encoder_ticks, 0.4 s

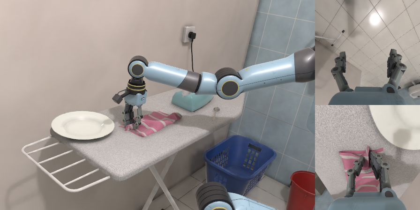R joints 64 6 37 3 -99 126, 661 -300 889, -1 1 -100, 76 -65 -1, 16. L joints 25 0 87 0 -109 0, 501 241 777, 0 0 -100, 0 100 0, 104. Torso joints 433. Camera 705 738 1426, -11 -91 -39, -99 7 12
2777,2113,2471,2085,918,3483,16,2334,2048,3033,2048,804,2048,104,433

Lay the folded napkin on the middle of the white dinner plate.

2821,2120,2381,2084,964,3471,31,2335,2048,3032,2047,804,2048,104,433
